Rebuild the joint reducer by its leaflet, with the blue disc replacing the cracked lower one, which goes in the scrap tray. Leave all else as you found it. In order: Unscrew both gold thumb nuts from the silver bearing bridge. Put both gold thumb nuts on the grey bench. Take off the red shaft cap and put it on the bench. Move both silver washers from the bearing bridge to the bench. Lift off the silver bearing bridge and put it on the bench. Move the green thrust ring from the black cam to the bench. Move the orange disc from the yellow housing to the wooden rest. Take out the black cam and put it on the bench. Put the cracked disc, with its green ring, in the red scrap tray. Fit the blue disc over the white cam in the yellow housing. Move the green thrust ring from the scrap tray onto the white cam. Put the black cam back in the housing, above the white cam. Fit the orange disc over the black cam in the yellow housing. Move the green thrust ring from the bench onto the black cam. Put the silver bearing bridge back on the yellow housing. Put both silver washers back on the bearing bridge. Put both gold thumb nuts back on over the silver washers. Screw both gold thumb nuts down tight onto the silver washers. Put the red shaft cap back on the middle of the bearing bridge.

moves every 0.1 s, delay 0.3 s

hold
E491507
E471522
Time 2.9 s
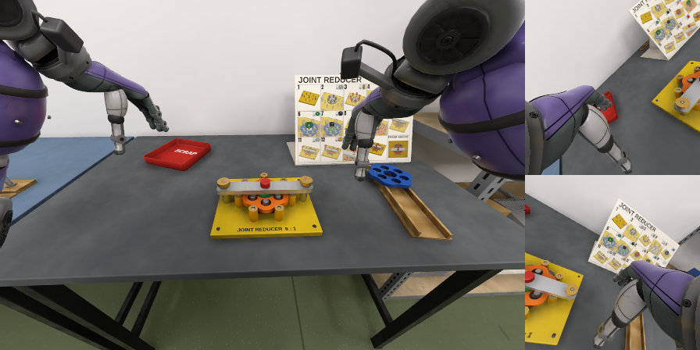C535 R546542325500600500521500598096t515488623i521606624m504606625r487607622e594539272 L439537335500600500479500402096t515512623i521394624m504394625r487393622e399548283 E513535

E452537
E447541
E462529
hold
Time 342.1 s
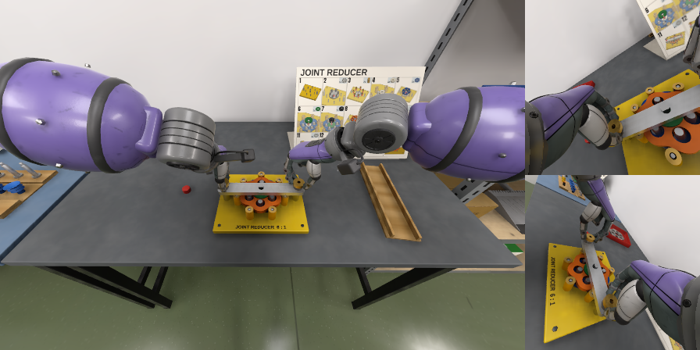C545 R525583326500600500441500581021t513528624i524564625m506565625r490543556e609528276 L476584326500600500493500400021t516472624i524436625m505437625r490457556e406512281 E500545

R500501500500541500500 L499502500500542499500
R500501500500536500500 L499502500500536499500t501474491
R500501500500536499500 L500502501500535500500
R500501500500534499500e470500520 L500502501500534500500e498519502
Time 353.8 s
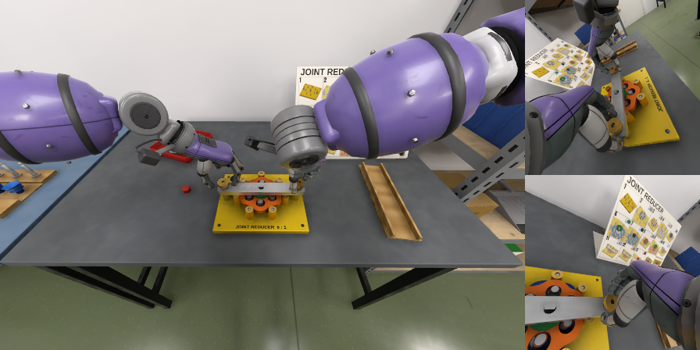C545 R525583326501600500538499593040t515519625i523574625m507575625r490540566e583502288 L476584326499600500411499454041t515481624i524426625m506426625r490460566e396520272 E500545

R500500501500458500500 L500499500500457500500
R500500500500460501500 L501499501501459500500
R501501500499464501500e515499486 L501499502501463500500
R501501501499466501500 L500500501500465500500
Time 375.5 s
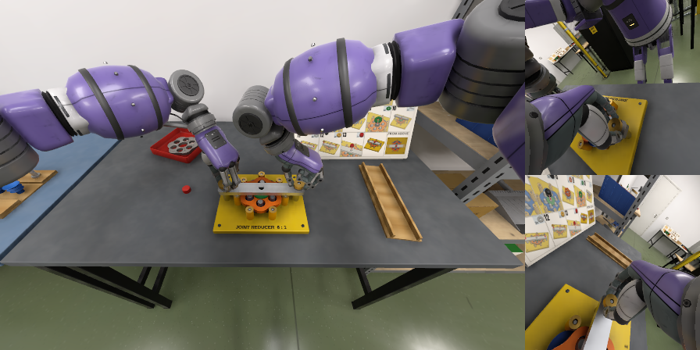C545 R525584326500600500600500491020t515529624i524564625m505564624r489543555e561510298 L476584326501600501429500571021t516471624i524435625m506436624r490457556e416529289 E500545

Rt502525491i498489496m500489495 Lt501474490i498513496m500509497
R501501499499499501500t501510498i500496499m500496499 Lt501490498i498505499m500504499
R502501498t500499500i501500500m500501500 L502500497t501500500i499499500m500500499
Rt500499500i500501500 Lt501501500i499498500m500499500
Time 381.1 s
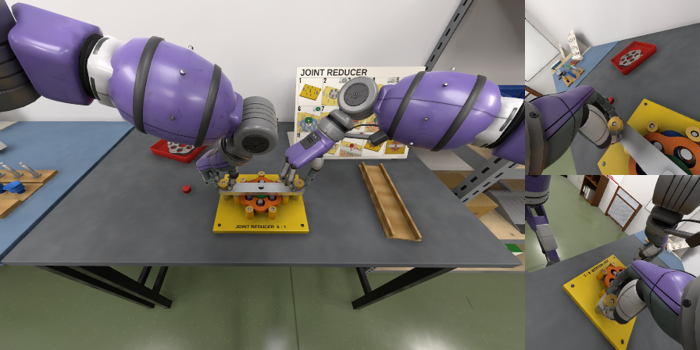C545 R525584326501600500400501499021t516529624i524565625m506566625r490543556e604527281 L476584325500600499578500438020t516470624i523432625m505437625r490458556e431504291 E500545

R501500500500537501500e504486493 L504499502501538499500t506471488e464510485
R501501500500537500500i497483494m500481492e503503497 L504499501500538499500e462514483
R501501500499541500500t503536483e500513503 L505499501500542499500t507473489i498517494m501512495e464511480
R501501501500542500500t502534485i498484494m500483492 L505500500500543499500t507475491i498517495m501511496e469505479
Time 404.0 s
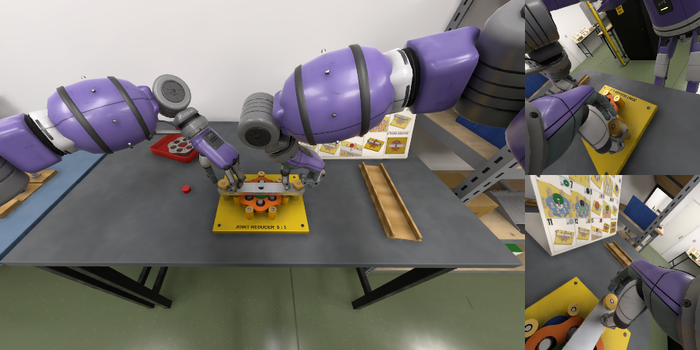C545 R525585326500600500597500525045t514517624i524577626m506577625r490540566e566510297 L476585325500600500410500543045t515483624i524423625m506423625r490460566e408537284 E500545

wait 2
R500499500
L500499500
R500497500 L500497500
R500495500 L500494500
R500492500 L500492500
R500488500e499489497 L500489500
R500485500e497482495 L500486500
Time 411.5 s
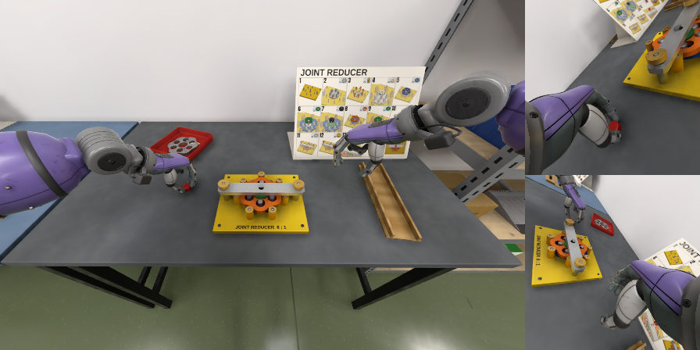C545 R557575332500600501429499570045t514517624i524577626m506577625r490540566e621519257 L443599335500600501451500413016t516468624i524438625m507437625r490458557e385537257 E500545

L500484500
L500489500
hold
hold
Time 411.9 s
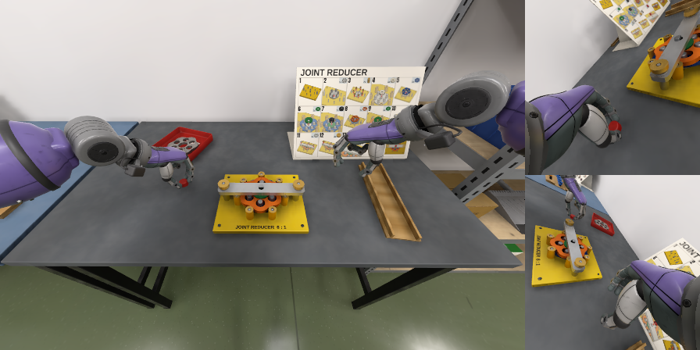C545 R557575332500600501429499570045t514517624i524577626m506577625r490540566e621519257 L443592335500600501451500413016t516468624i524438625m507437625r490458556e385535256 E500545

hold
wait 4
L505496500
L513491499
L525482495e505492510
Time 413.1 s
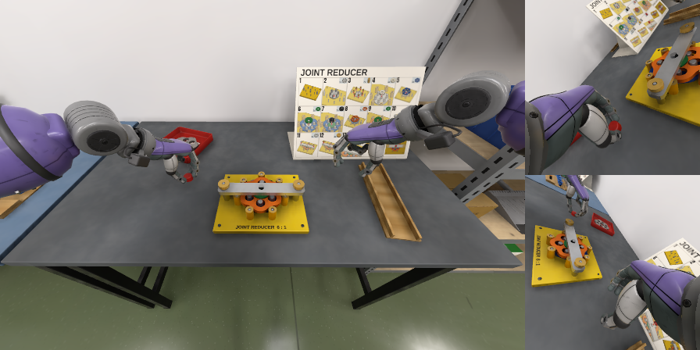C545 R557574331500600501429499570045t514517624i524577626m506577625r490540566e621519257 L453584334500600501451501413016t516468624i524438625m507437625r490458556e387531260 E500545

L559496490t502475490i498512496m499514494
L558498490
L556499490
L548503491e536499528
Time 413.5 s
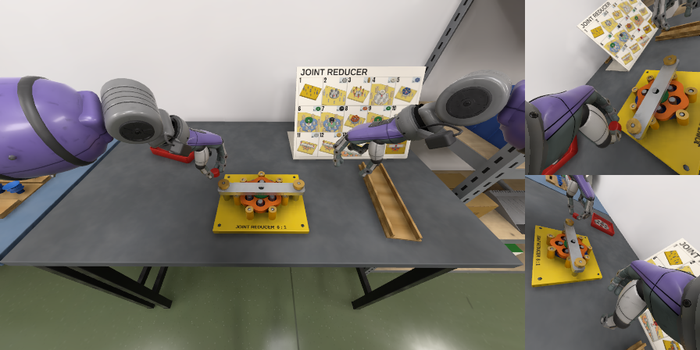C545 R557574331500600501429499570045t514517624i524577626m506577625r490540566e620518257 L476578330500600500451500413015t516468624i524439625m507437625r490457556e397529274 E500545

L538508493e530500521
L525509495t501479493i498510497m499512495
L513508497t501485495i499507498m499509496
L504504499
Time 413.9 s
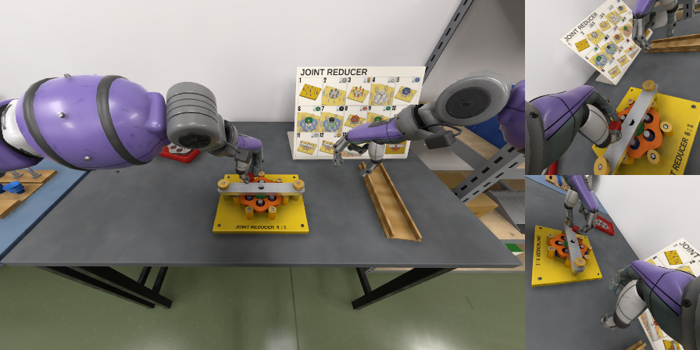C545 R557574332500600501429499570045t514517624i524577626m506577625r490540566e620518257 L497580326500600500451500413015t516468624i524439625m507437625r490457556e411530287 E500545

hold
Lt500486496m500508497
Lt500484495m500509496
hold
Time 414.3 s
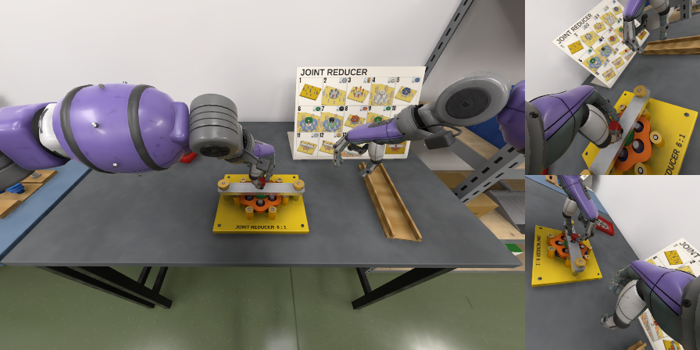C545 R557574331500600501429499570045t514517624i524577626m506577625r490540566e620518257 L501582326500600500451500413016t516468624i524439625m506437625r490457556e414531289 E500545

hold
hold
L501501500
L501503499
L501504499
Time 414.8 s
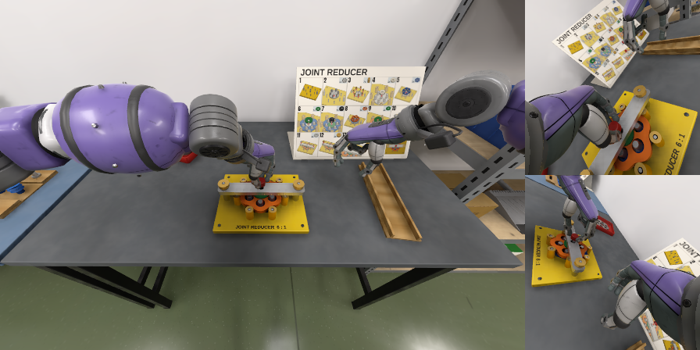C545 R557574331500600501429499570045t514517624i524577626m506577625r490540566e620518257 L501582326500600500451500413016t515469624i524439625m506437625r490457556e414531288 E500545

L500503500
hold
hold
hold
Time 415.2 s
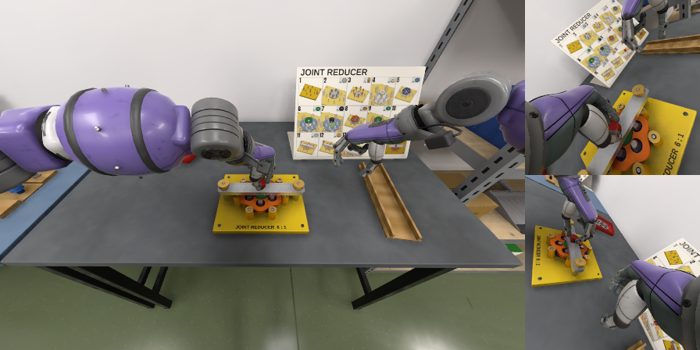C545 R557574331500600501429499570045t514517624i524577626m506577625r490540566e620518257 L501583325500600500451500413016t515469624i524439625m506437625r490457556e414532289 E500545

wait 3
Lt501483494i498508497
hold
hold
L500501499
hold
L499501499
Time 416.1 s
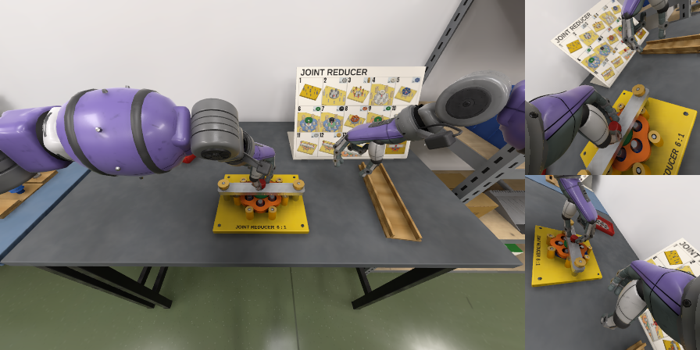C545 R557574331500600501429499570045t514517624i524577626m506577625r490540566e620518257 L501583326500600500451500413016t515469624i524439625m506437625r490457556e414532289 E500545

L500501500
L500502500
L500503500
L500503500
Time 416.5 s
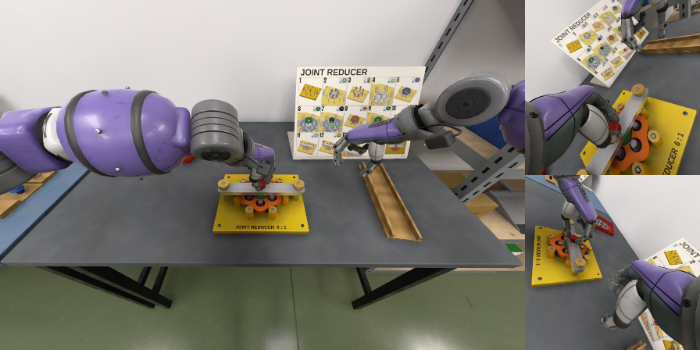C545 R557574331500600501429499570045t514517624i524577626m506577625r490540566e620518257 L501583325500600500451500413016t515469624i524439625m506437625r490457556e414532288 E500545

hold
hold
hold
hold
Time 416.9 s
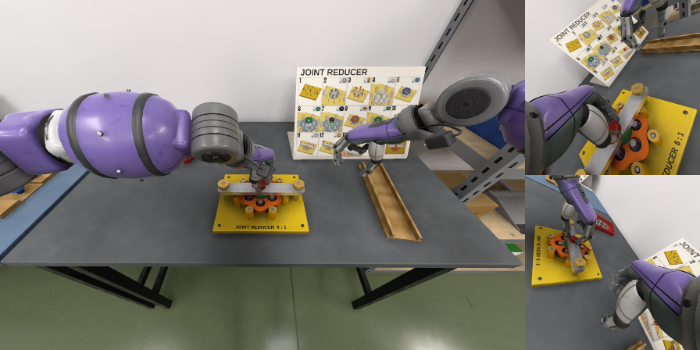C545 R557574331500600501429499570045t514517624i524577626m506577625r490540566e620518257 L501584325500600500451500413016t515469624i524439625m506437625r490457556e414533288 E500545

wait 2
Lt501478492i498511496m500512495
Lt501476491
Li498512496m500513495
hold
L500501500
L500502500
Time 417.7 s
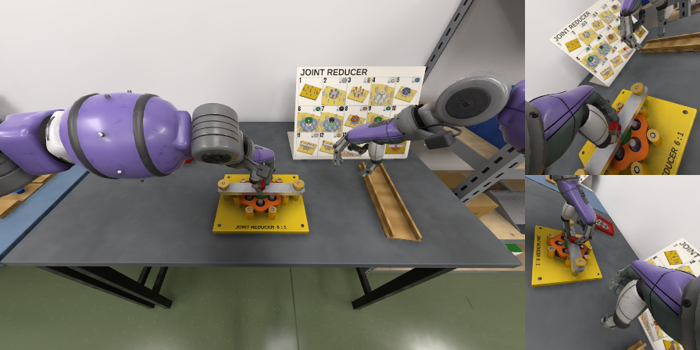C545 R557574331500600501429499570045t514517624i524577626m506577625r490540566e620518257 L501584325500600500451500413015t515468624i524439625m506437625r490457556e414533288 E500545

L500503500
L500504500t503474490m499514494
L500505500t504470488i498513495m499516493
L500507500t504467485i497515494m499517492
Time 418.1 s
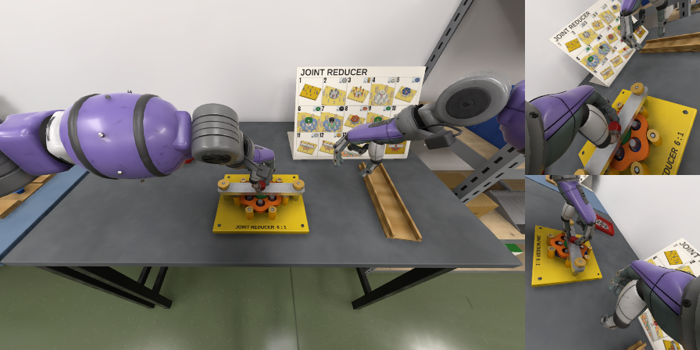C545 R557574332500600501429499570045t514517624i524577626m506577625r490540566e620518257 L501585325500600500451500413015t514469624i524440625m507437625r490457556e414533289 E500545

L500508500t505465484i497516493m499518491
L500508500
L500508500
hold
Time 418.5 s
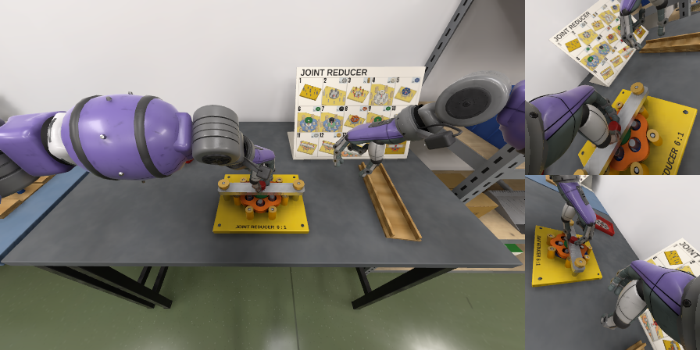C545 R557574332500600501429499570045t514517624i524577626m506577625r490540566e620518257 L501585326500600501451501413015t514469624i524440624m507438625r490457556e414533289 E500545

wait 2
L500505499
L499502499
L500501500
L500499500
L500498499
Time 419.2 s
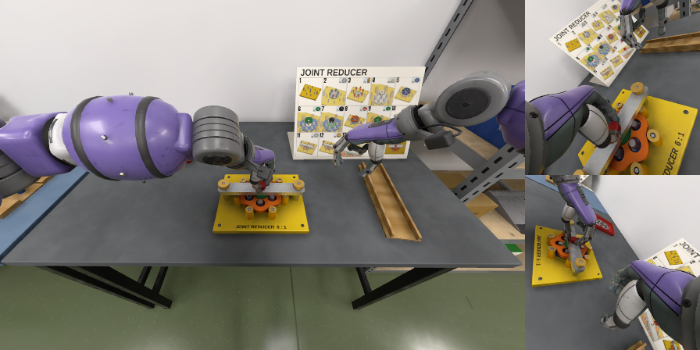C545 R557574331500600501429499570045t514517624i524577626m506577625r490540566e620518257 L501585325500600500451500413015t515469624i524441624m507438624r490457556e414533289 E500545

L500497499t505467486i497513495m498516493
Lt505466484i497514494m498517492
Lt505465483i497516493m498518491
hold
hold
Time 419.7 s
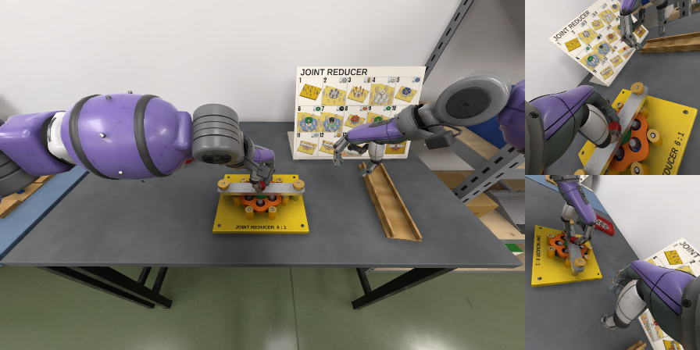C545 R557574331500600501429499570045t514517624i524577626m506577625r490540566e620518257 L501585325500600500451500413015t515468624i523440625m506437625r490457556e414533288 E500545

hold
L500499500t502482494i499508497m501510496
Lt499500500i499500500m501500500
Lt500501500i500499500m500499500
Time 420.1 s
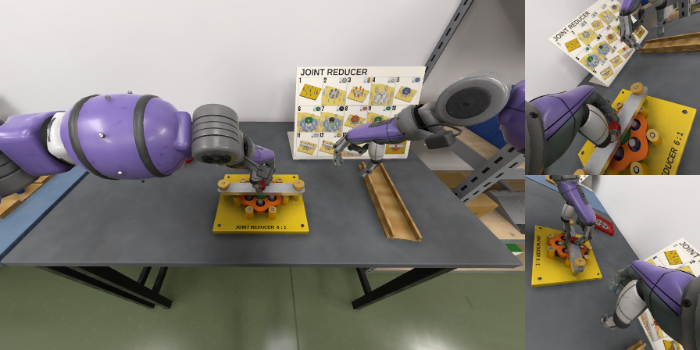C545 R557574331500600501429499570045t514517624i524577626m506577625r490540566e620518257 L501585325500600500451500413014t515468624i523440624m505437625r490457556e414533288 E500545

Lt500501500i500499500m499499500
L500500500t500501500i500498500m499498500
Lt500502500i500498500m500497500
Lt500509500i500491500m501492500r500502504
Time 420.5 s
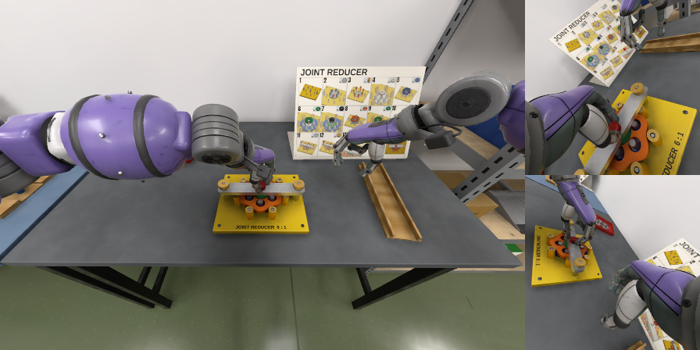C545 R557574331500600501429499570045t514517624i524577626m506577625r490540566e620518257 L501584325500600500451500413019t515470624i523438625m505435626r490457556e414533288 E500545

L500500500t500513500i500487501m501488500r500501505
L500498499t500510500i500489500m501491500r500501505
L499496499i500494500r500501505
L499495499r500501504
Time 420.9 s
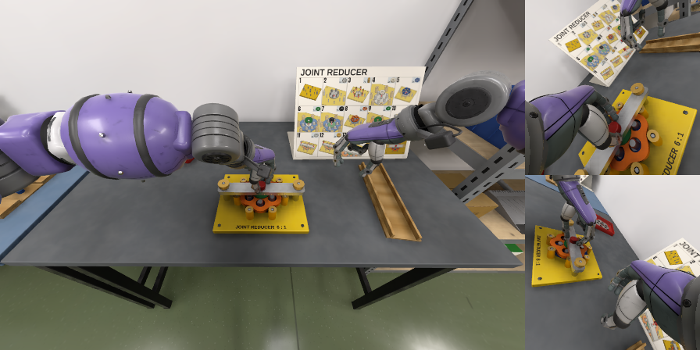C545 R557574331500600501429499570045t514517624i524577626m506577625r490540566e620518257 L501584325500600500451500413035t515478624i523429625m505428626r490458559e414533289 E500545

L500492500r500501504
L500483501r500501502
L500475501e500484500
L499476500e499483499
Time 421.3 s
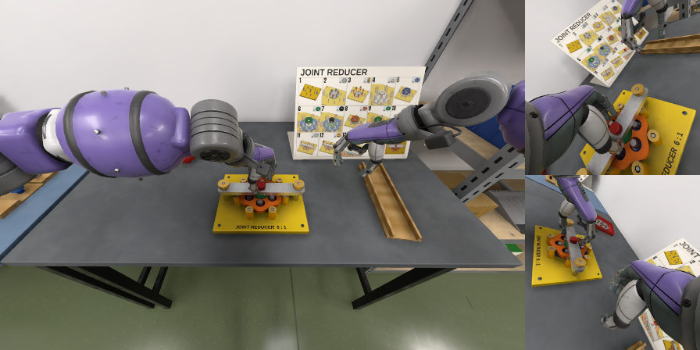C545 R557574331500600501429499570045t514517624i524577626m506577625r490540566e620518257 L501582325500600500451500413045t515483624i524424625m506423626r490459565e414532288 E500545

L499481500
L500490501
hold
hold
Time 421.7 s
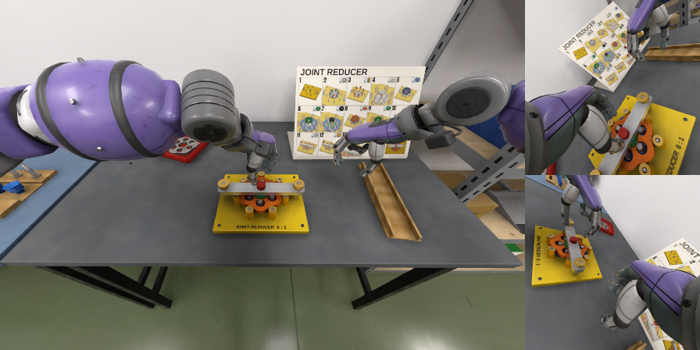C545 R557574332500600501429499570045t514517624i524577626m506577625r490540566e620518257 L500573325500600500451500413045t515483624i524424625m506423626r490460566e414526288 E500545

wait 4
R502497497500504500500t501495500i499505499m500505500 L493499499500499500500t500505500i500494500m501495500
R505492494499509500500t501489500i499511499m500511500 L485498498500498500500t500511500i500489500m501489500
R509485488499517500500t500484500i500516500m500516500 L471495497500496500500t500516500i500484500m500484500
R513480484500524500500t500487500i500513500m500513500e509506479 L457493497500495500500t500513500i500488500
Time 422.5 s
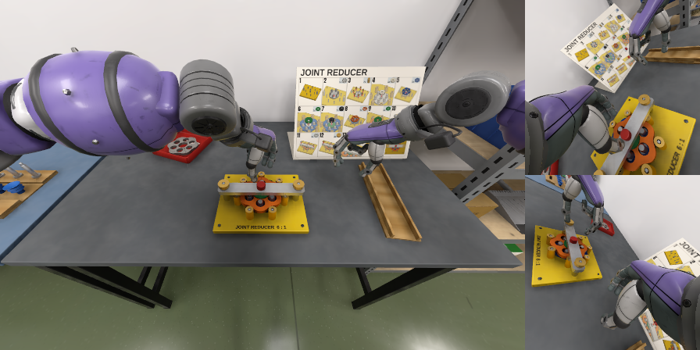C545 R557574331500600501431499572047t515516624i524578626m507578625r490540566e621518256 L499572325500600500451500413047t515484624i524422625m506422626r490460566e413526288 E500545

R514478483500526499500e509507479 L447491495500494500500i500493500
R513479484500524499500e506507485 L443491494500493500500
R509484488500517500500 L440490495500493500500
R505491493499511500500 L439490496499493500500
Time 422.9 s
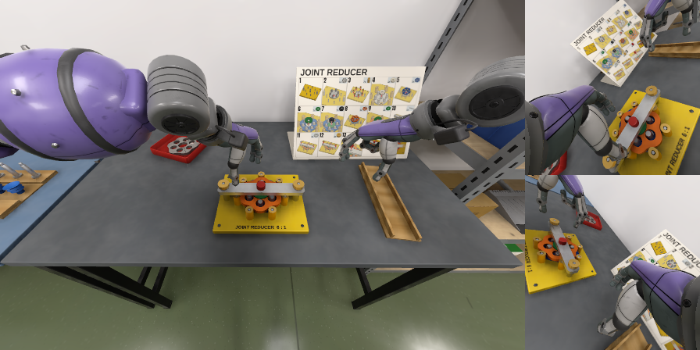C545 R562568326500600500452500587077t515501624i524593625m507593625r490540566e624520248 L486570324500600500456500410077t515499624i524407625m506407626r490460566e400525277 E500545

R502497497 L441491496499493501500
L443492497500494501500
R500500500 L447493497500494500500
L453493497499494500500
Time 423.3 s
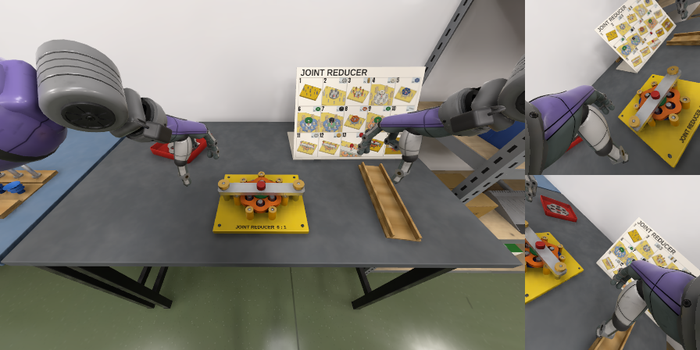C545 R565562322500600500473500596080t515499624i524594625m507594625r490540566e625521246 L460565321501600500466500406080t515501624i524406625m506406626r490460566e385526258 E500545

L468495498499496501500
L482497499500498501500
L492499500
hold
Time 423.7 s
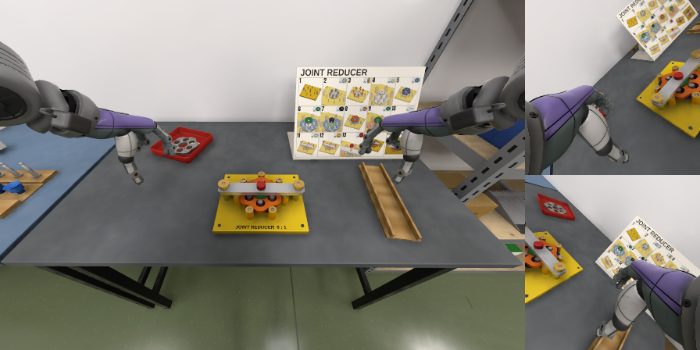C545 R565562322500600500473500596080t515499624i524594625m507594625r490540566e626521246 L439562320501600500474500403080t515501624i524406625m506406626r490460566e380527243 E500545

hold
hold
hold
hold
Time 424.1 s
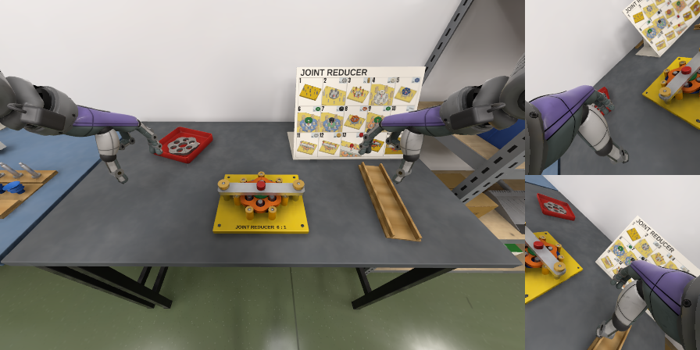C545 R565562322500600500473500596080t515499624i524594625m507594625r490540566e625521246 L436562320500600500475500403080t515501624i524406625m506406626r490460566e379527242 E500545

hold
hold
hold
hold
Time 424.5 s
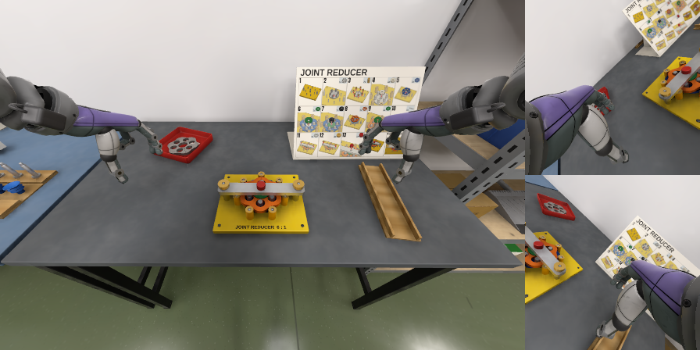C545 R565562322500600500473500596080t515499624i524594625m507594625r490540566e625521246 L436562320500600500475500403080t515501624i524406625m506406626r490460566e379527242 E500545

hold
hold
hold
hold
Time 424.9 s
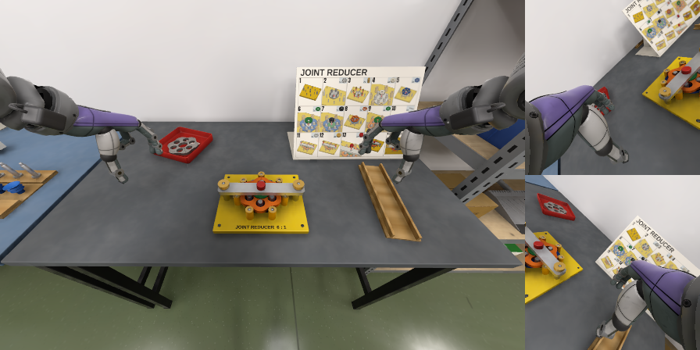C545 R565562322500600500473500596080t515499624i524594625m507594625r490540566e625521246 L436562320500600500475500403080t515501624i524406625m506406626r490460566e379527242 E500545

done
